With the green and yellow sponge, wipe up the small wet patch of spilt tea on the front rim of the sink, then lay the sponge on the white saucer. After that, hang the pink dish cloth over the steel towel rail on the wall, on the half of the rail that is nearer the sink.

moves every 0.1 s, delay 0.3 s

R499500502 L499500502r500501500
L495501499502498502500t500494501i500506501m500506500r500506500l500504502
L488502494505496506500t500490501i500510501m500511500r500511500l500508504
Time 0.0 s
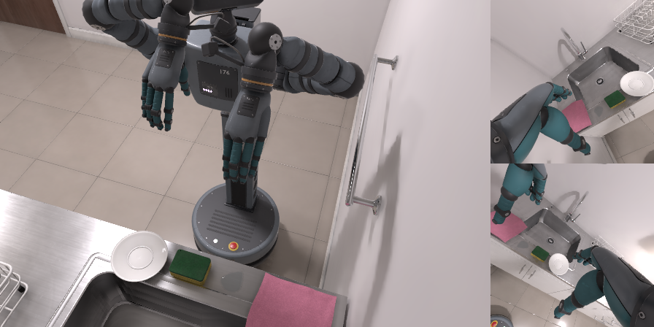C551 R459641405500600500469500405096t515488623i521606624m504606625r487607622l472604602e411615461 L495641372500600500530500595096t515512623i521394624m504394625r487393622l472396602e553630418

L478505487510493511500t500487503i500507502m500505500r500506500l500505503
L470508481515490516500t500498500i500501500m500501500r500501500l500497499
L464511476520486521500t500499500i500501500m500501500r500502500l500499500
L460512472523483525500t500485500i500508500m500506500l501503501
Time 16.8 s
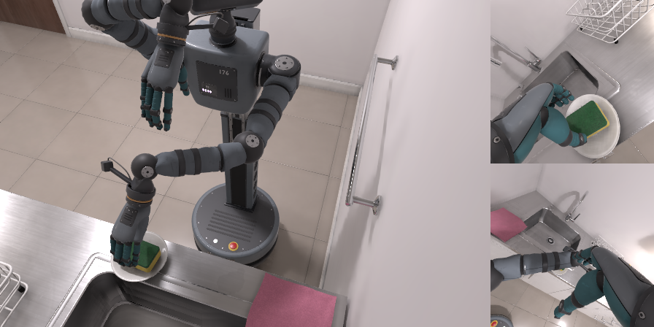C551 R459641405500600500469500405096t515488623i521606624m504606625r487607622l472604602e411615461 L428711358500600501541500591072t515497625i521410625m504410625r487409621l473408608e500674406

L519493491500502503500e509514500
L524493487499502503500e510514499
L530493484499501503500e511515500
L537494481499499503500e512517501
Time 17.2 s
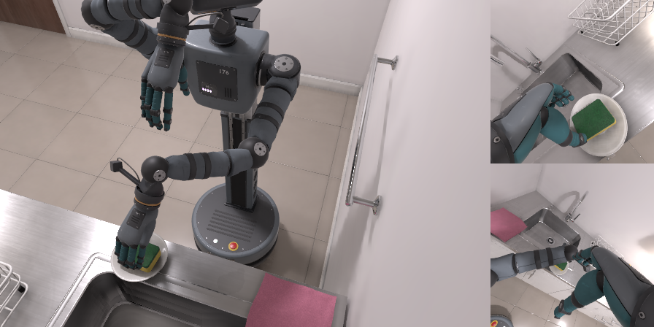C551 R459641405500600500469500405096t515488623i521606624m504606625r487607622l472604602e411615461 L434709354495600502545501589072t515497625i521410625m504410625r487409621l473408608e504681406

L544495479498497502500e514517502
L551497478498496501500e515516503
L558500478498495500500e516516504
L563504480498494499500e517517505
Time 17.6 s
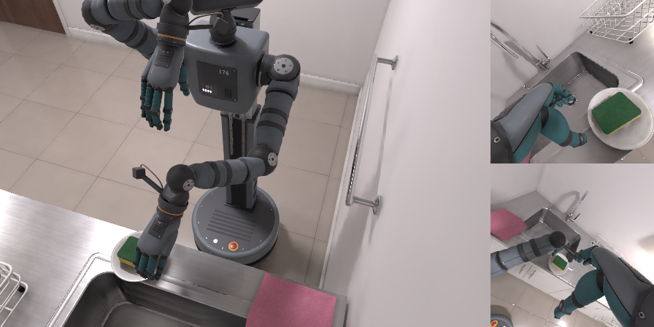C551 R459641405500600500469500405096t515488623i521606624m504606625r487607622l472604602e411615461 L447707346491600500545504589072t515497625i521410625m504410625r487409621l473408608e509687406

L568505483498492498500e517516505
L570507487498491497500e516515506
L569509491499492497500e515514507
L567510495500492496500e515512507
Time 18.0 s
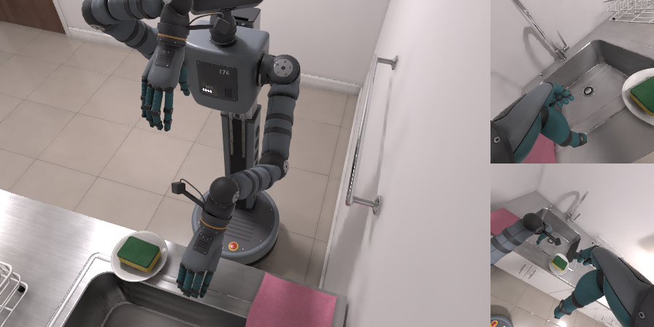C551 R459641405500600500469500405096t515488623i521606624m504606625r487607622l472604602e411615461 L477708336492600496535507593072t515497625i521410625m504410625r487409621l473408608e519697409

L562510499500491496500e513510506
L556509503500492496500e512509506
L548508505501493496500e510507505
L538506506501494496500e508504503
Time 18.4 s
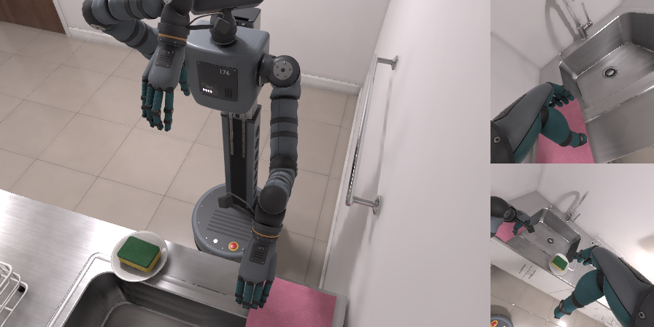C551 R459641405500600500469500405096t515488623i521606624m504606625r487607622l472604602e411615461 L507712332497600494523506597072t515497625i521410625m504410625r487409621l473408608e526703412

L527504506501496497500e505503502
L517502504500498498500e503501501
L508501503500499499500
hold
